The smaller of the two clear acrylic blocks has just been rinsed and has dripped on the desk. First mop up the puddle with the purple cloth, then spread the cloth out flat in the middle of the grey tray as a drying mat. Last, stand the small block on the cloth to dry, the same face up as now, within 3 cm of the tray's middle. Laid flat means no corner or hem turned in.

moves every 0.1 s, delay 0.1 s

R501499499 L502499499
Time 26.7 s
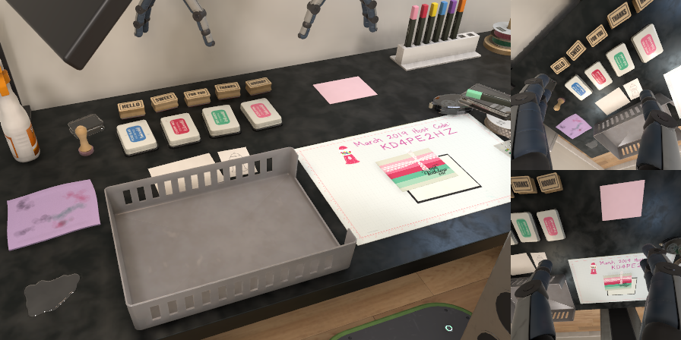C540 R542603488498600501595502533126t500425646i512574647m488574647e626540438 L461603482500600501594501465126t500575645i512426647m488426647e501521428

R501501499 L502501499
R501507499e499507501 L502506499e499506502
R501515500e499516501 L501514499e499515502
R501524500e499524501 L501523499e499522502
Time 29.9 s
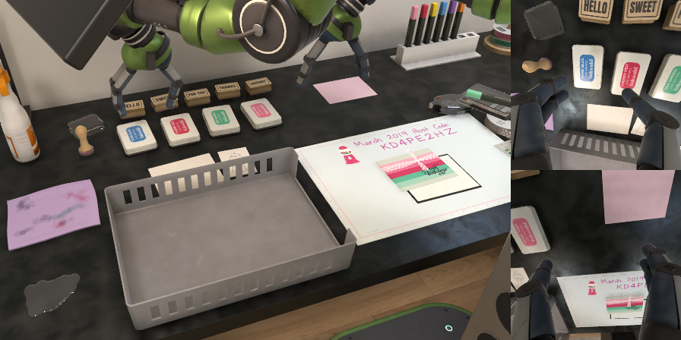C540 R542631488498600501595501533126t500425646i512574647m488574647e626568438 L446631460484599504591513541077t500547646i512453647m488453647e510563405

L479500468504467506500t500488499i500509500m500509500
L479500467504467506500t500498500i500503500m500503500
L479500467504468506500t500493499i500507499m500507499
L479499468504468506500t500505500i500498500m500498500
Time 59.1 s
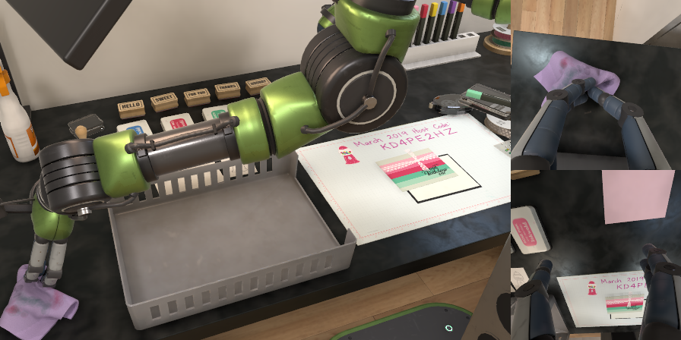C540 R542631488498600501595501533126t500425646i512574647m488574647e626568439 L420646370461591484465502594000t500498643i512492650m488481644e530571379

L500499502
hold
L500499502
hold
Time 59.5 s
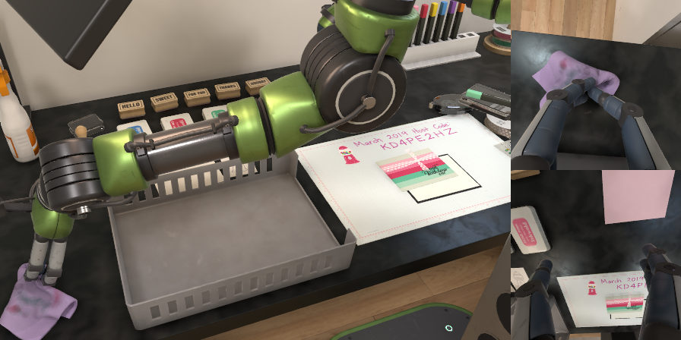C540 R542631488498600501595501533126t500425646i512574647m488574647e626568439 L420646371461591484465502594000t500498643i512492650m488481644e529571379

L500499502
hold
L500499502
hold
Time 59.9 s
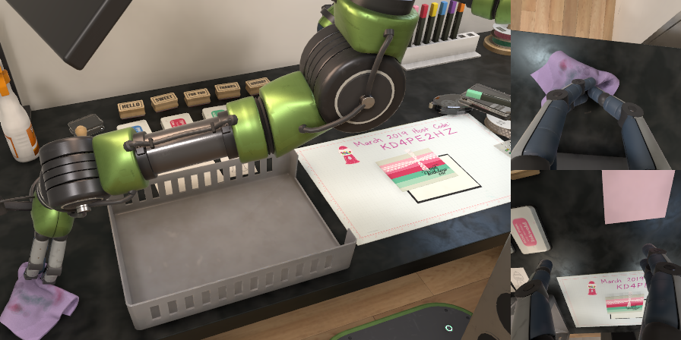C540 R542631488498600501595501533126t500425646i512574647m488574647e626568439 L420646371461591484465502594000t500498643i512492650m488481644e529571379

L500499502
L501499501
hold
hold
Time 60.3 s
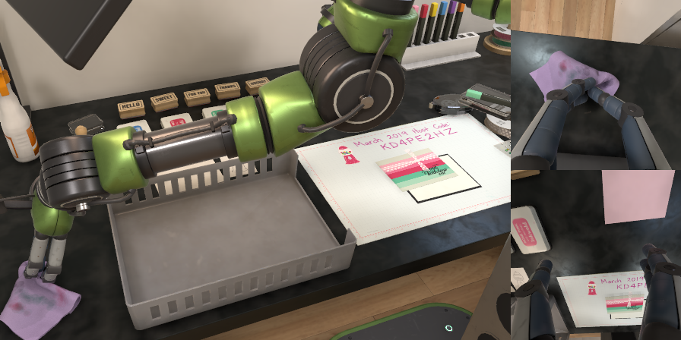C540 R542631488498600501595501533126t500425646i512574647m488574647e626568439 L420646372461591484465502594000t500498643i512492650m488481644e529571379

L502492499500500502500
L504482498499500503500
L506468496498500506500
L507456495497500508500
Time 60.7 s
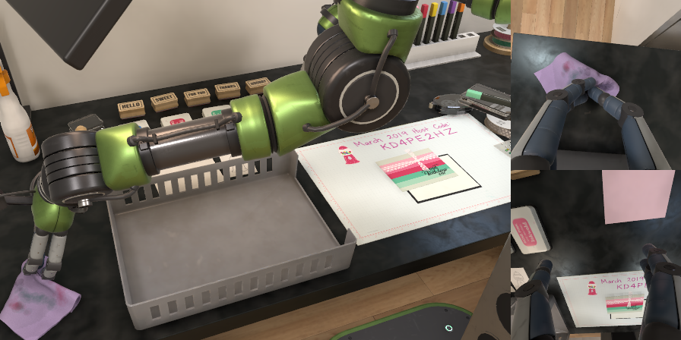C540 R542631488498600501595501533126t500425646i512574647m488574647e626568439 L420643372459590483465502594000t500498643i512492650m488481644e531571379

L509445494497500510500
L511439494496500511500
L519439494496500511500
L528444495496500511500
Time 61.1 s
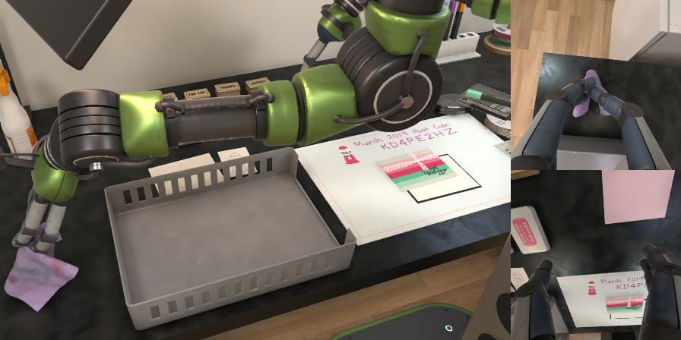C540 R542631488498600501595501533126t500425646i512574647m488574647e626568439 L423625370450584480465501594000t500497643i512492650m488481644e540572381

L542456495
L553469496
L562482497
L565491499
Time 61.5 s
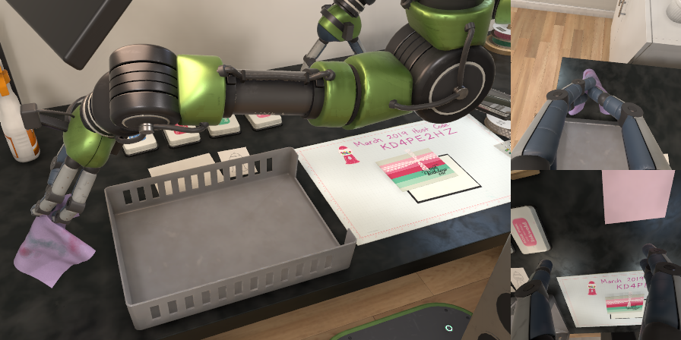C540 R542631488498600501595501533126t500425646i512574647m488574647e626568439 L439610368443579477465501593000t500497643i512492650m488481644e561571386

L563499500
L558505501501500498500
L552511502502500496500
L547517502502500494500
